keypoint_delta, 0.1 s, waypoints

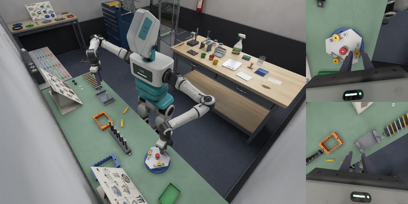R -443 824 1055, 0 100 0, 2 0 100, 37. L 72 1005 532, 0 100 0, 55 0 84, 34. Base. Camera 1935, 0 71 70, 100 0 0

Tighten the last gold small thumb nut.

R500500499499501501501501500 L500500500476499509524499492 B499500500
